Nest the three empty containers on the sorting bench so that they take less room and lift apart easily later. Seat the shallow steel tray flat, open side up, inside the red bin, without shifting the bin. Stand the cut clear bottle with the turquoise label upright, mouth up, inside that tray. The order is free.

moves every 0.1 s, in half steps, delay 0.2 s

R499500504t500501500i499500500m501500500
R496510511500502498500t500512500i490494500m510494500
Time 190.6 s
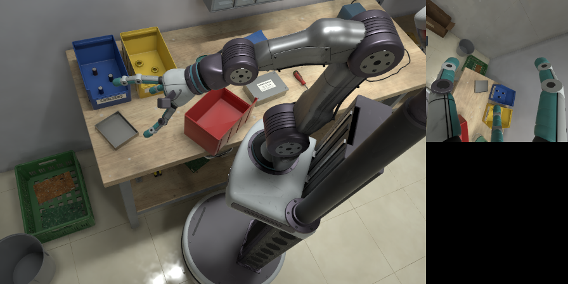C559 R481645357420559498471463588120t500431623i559534623m441534623e581594360

R491528525502506492500
R481550539503510486500t500511500i491495500m509495500
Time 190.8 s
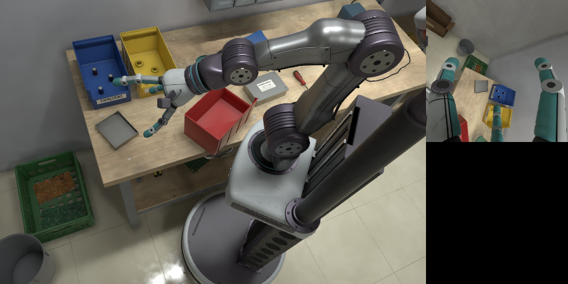C559 R480645357420560499471463588118t500434624i557533624m443533624e580594360

R476566552504512482500t500507499i491495499m509495499
R472576562504514480500t500506500i491495500m509495500
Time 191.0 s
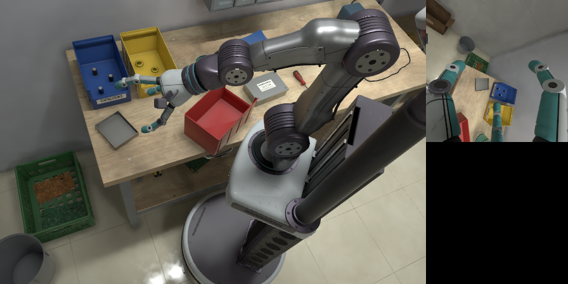C559 R479650361423563502472464589101t500443623i549529624m451529624e576593359

R472580565504514480500t500505500i491495500m509495500
R473582568503514478500t500505500i490494500m510494500
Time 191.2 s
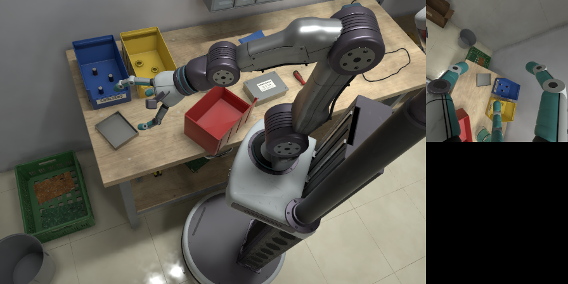C559 R476659367428569506474465590091t500447623i544526623m456526623e568593359

R475584570503512478500t500506500i490494500m510494500
R475584570501512478500t500507500i490494500m510494500
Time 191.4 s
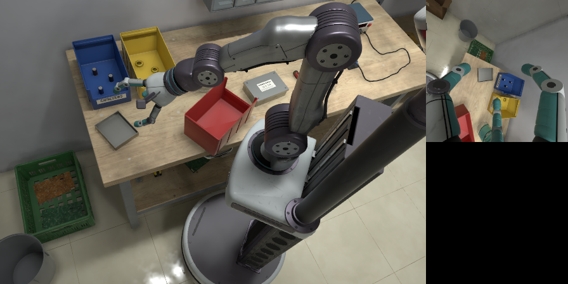C559 R473668373434574510475466591081t500450623i540523623m460523623e558593361

R475582568500512480500t500508500i490494500m510494500
R475582568500510480500t500508500i489494500m511494500
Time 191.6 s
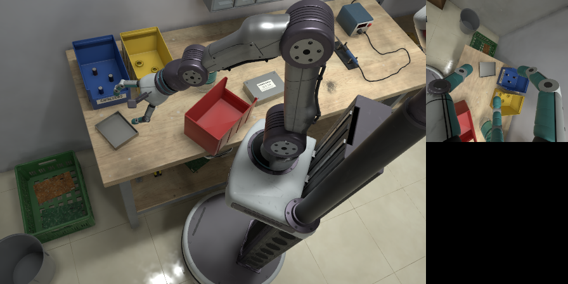C559 R471677380441580513476468592069t500454623i534519623m466519623e548595363

R475584566500508480500t500508500i489494500m511494500
R475586566498508481500t500512500i495497500m505497500
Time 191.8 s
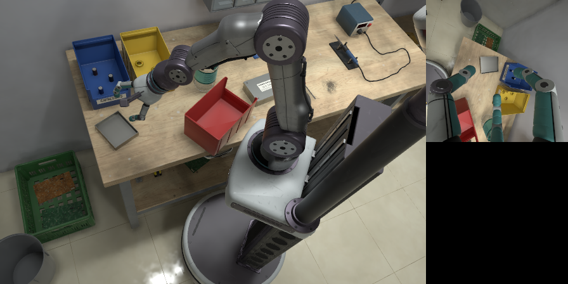C559 R468686386448584515477470593058t500459623i528516624m472516624e538599367

R478586565498508481500t500512500i495497500m505497500
R478586563498506481500t500512500
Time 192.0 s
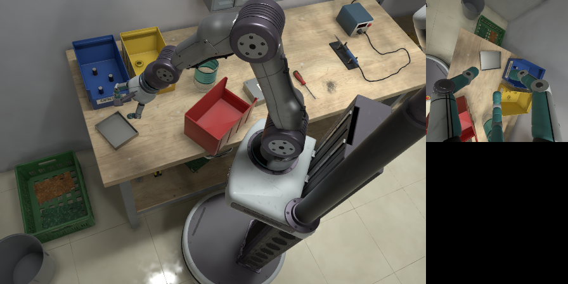C559 R465695393455588515478472593046t500464623i523513624m477513624e529604371

R479588559496506483500t500503499i493496498m507496498
R480590557495506485500t500512496i482490492m518490492
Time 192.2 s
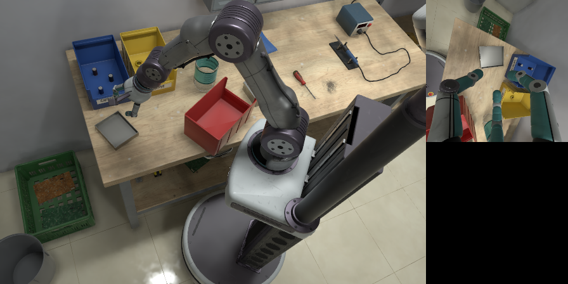C559 R463704399462591515478475594038t500472623i521512624m479512624e521611376

R482590555495504485500t500505499i494496498m506496498
R483592550497502485500t500513496i488493494m512493494
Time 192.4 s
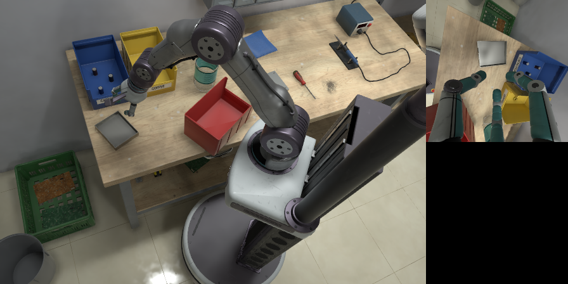C559 R461714405468594514479478595028t500475622i516509622m484509622e515619381

R484594546497502487500t500498502i509505504m491505504
R488592538496502491500
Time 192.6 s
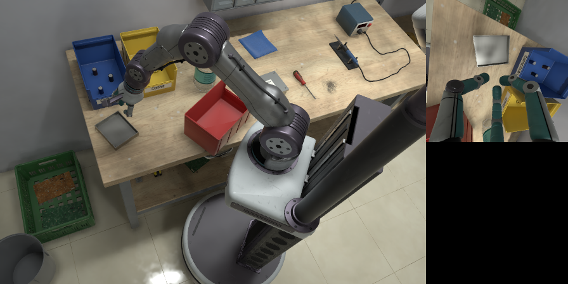C559 R459724410474596512478481596015t500481621i510506620m490506620e509628386

R491588531497502493500
R496574520
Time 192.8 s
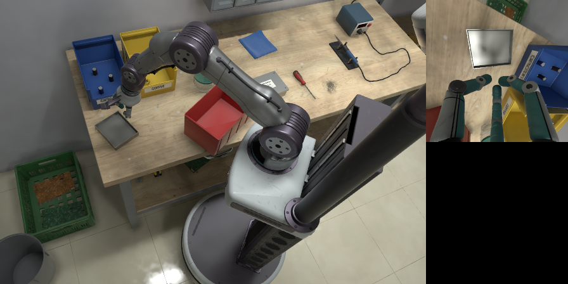C559 R457735414478597511478484596021t500480622i514508622m486508622e505638389

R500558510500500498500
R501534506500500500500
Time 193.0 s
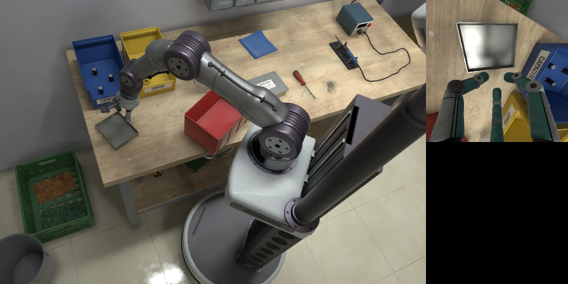C559 R456743416480597510478485596029t500478623i518510623m482510623e503646391

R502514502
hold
